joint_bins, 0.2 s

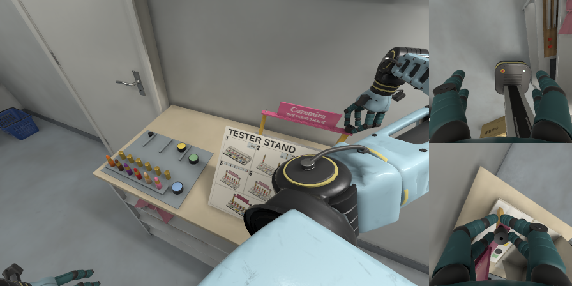R joints 61 130 -86 62 -66 84 -26, 16 -755 220, -1 1 -100, -73 68 2, 2, tips 19 -11 128, 19 7 127, -19 20 130, -19 -18 130. L joints 49 47 -67 119 -117 96 -24, 382 150 62, 0 0 -100, 0 -100 0, 112, tips 19 66 131, 19 -66 131, -19 -66 131, -19 66 131. Torso joints 753. Base. Head -50 45. Camera 103 -64 607, 45 -55 -70, -77 -64 0

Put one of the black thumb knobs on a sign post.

118 136 124 140 139 119 213 3 128 128 128 128 128 128 128 128 128 128 128 128 128 128 128 128 128 128 128 255 128 128 128 128 128 128 128 128 128 128 128 128 128 128 128 128 128 128
